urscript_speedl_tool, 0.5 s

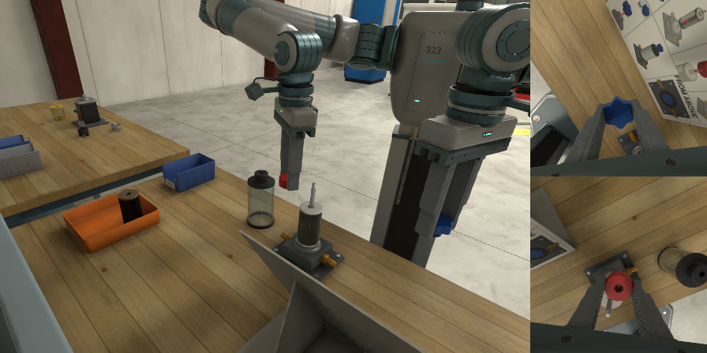R 60 315 597, 0 100 0, -22 0 97, 41. L 268 276 386, 0 100 0, -90 0 -44, 40. Base. Camera 536, 1 46 89, 100 -2 0

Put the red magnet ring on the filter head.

speedl(in_tool([-0.078, -0.013, -0.013, 0.00, 0.00, 0.00]), a=5) # right
rq_move(193) # right
speedl(in_tool([0.000, 0.000, 0.000, 0.00, 0.00, 0.00]), a=5) # left
rq_move(194) # left
set_base([0.000, 0.000, 0.000])
